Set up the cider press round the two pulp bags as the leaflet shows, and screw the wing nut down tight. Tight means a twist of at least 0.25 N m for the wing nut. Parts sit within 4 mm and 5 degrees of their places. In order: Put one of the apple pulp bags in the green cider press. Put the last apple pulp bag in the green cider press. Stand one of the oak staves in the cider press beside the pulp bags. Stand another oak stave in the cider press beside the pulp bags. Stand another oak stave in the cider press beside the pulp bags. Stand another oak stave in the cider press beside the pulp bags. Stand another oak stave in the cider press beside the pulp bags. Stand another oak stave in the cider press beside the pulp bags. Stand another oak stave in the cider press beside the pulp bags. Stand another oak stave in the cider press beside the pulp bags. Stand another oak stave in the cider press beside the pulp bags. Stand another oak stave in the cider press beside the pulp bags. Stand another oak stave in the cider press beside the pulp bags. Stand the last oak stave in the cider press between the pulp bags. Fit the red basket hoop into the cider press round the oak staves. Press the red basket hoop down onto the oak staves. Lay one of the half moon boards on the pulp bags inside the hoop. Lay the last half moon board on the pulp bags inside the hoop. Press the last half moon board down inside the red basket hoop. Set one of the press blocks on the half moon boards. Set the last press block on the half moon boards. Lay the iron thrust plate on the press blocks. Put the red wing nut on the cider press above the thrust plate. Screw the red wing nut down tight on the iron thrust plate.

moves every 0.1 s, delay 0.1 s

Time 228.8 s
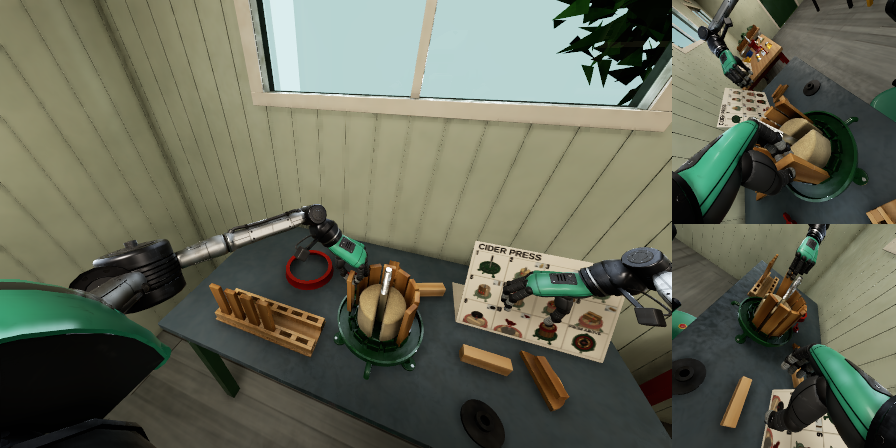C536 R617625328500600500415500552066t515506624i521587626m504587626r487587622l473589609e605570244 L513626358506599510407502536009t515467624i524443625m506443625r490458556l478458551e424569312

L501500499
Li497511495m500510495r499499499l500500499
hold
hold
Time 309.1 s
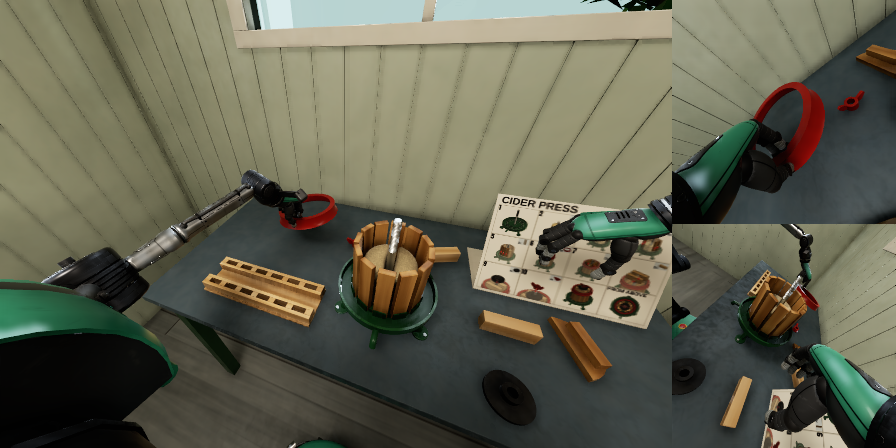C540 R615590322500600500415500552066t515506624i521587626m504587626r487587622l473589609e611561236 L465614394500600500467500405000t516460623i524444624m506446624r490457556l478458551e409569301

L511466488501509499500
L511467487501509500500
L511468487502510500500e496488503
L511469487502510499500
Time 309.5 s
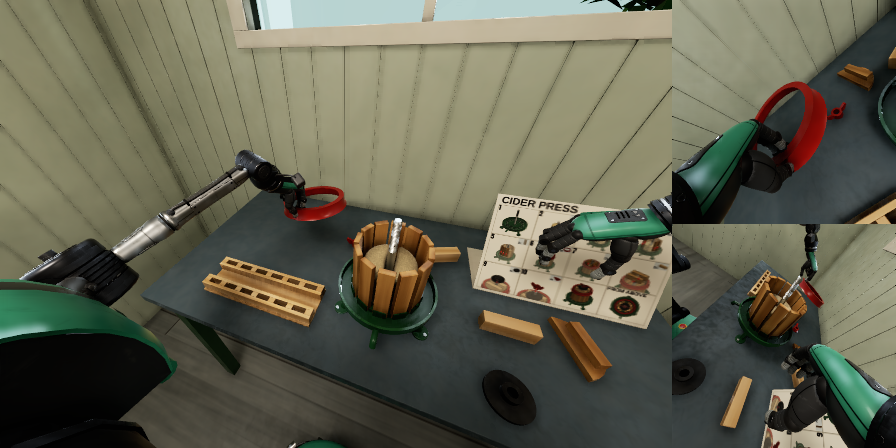C540 R615590322500600500415500552066t515506624i521587626m504587626r487587622l473589609e611561236 L470601389499600500456499410000t516460623i524444624m507446624r490457556l478458551e407565302

L511470486501510499500
L510470486501510499500
L509469487501510499500
L509468487501510499500
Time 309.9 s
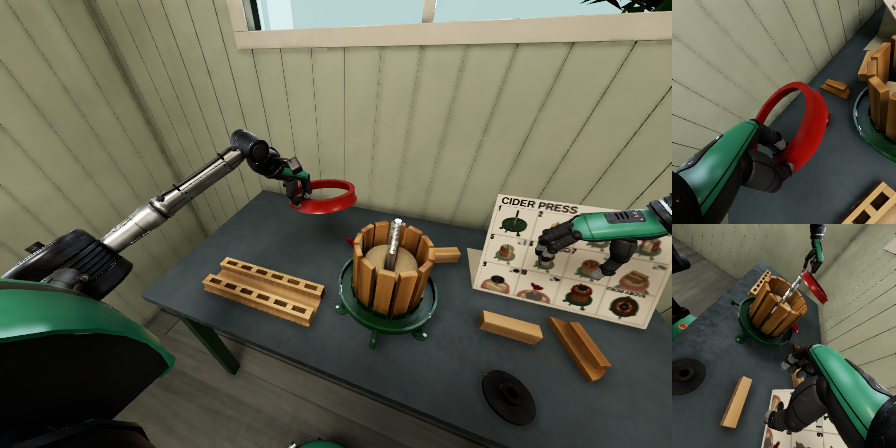C540 R615590322500600500415500552066t515506624i521587626m504587626r487587622l473589609e611561236 L474588383499600500442499418000t516460623i524444624m507446624r490457556l478458551e406562303

L510468487501510499500t506467482m498512494
L511469487501510498500
L512470486501510498500
L512471486501510499500
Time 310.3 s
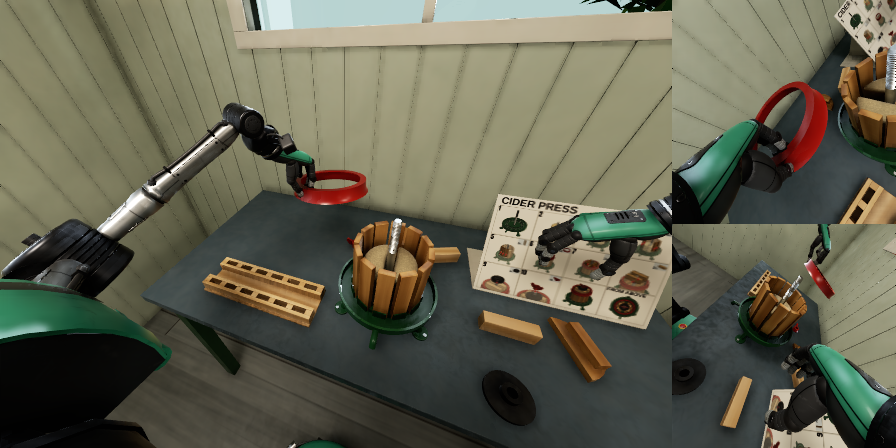C540 R615590322500600500415500552066t515506624i521587626m504587626r487587622l473589609e611561236 L478576377499600500431499428000t515460623i524445624m508446624r490457556l478458551e407559305

L512474485501510499500
L514478483501510498500
L516482482501511498500
L517486481501511499500
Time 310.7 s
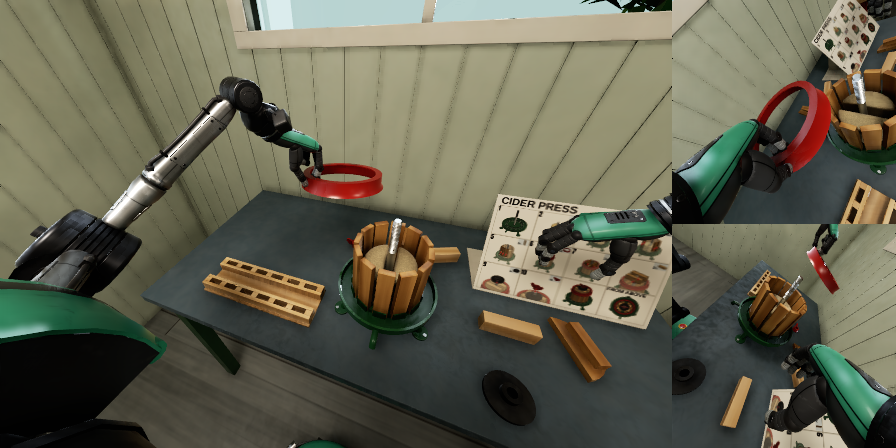C540 R615590322500600500415500552066t515506624i521587626m504587626r487587622l473589609e611561236 L484565371499600500420499439000t514460623i524445624m508445624r490457556l478458551e410557308

L517490481501511499500
L518491480501511498500
L518492480500511498500t509467482m497513493
L518492480500511498500
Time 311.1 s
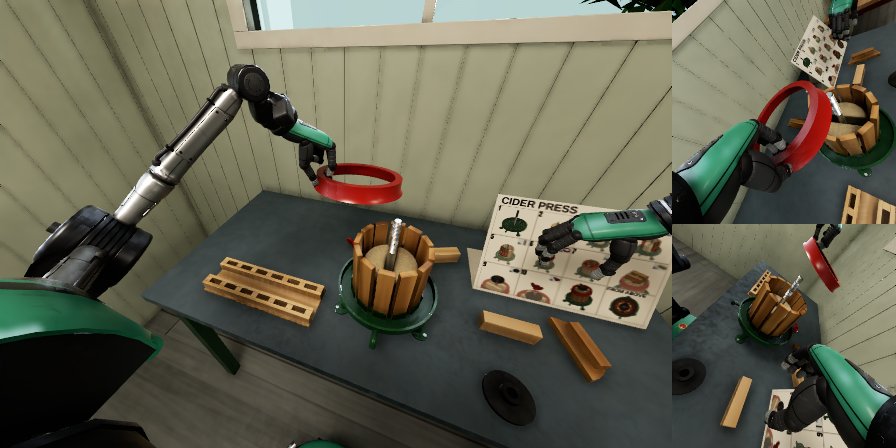C540 R615590322500600500415500552066t515506624i521587626m504587626r487587622l473589609e611561236 L491561363499600501411499454000t514460623i524445624m508445624r490457556l478458551e413557310

L518493481501511498500
L518494482501511498500
L519496483500510498500
L518498484500509498500
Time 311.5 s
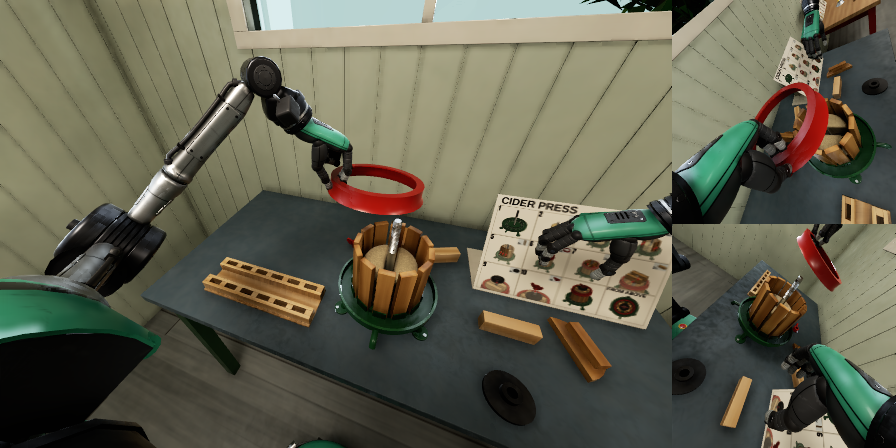C540 R615590322500600500415500552066t515506624i521587626m504587626r487587622l473589609e611561236 L500559354499600501404499471000t513460622i523445624m504445624r490457556l478458551e419558313

L517501485500508498500
L514505487500506498500
L510509490500505498500
L506513494
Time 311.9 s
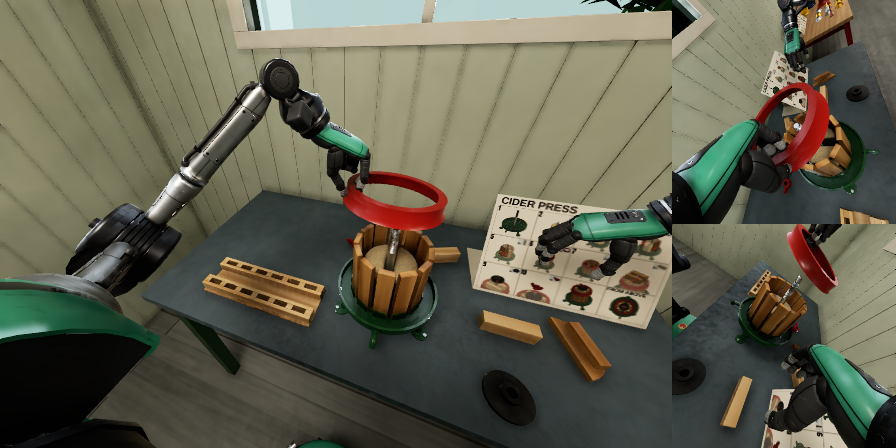C540 R615590322500600500415500552066t515506624i521587626m504587626r487587622l473589609e611561236 L506561348499600501402499481000t513460622i523445624m504445624r490457556l478458551e422559313

L504516496500502497500
L502519498
L501520499
L499520500
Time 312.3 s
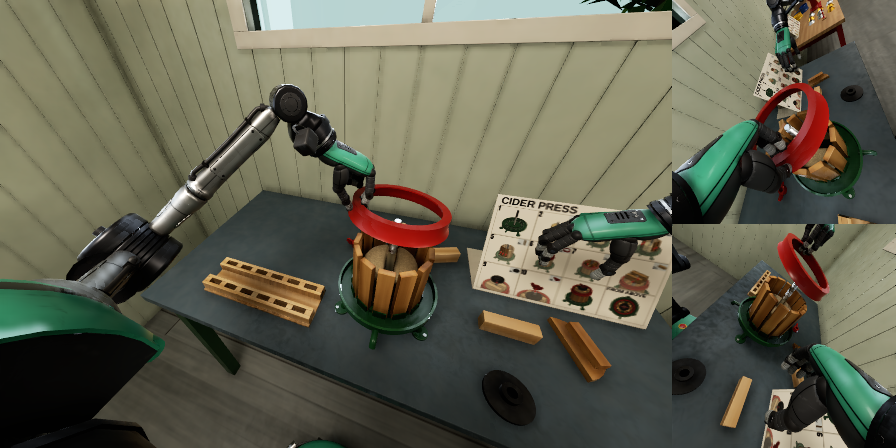C540 R615590322500600500415500552066t515506624i521587626m504587626r487587622l473589609e611561236 L509570346500600500401500485000t513460622i523445624m504445624r490457556l478458551e420564311

L499520500
L499521500t511467482i495523488m501513492e493505495
L500519499
L500513499500500498500
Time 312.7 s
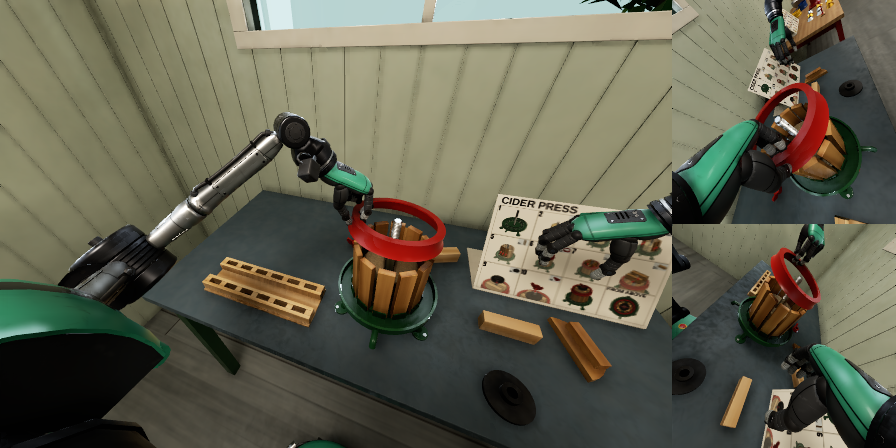C540 R615590322500600500415500552066t515506624i521587626m504587626r487587622l473589609e611561236 L508578346500600501401500485000t513460622i523445624m503445624r490457556l478458551e418566309

L500506499
L500502499
L500499499
hold
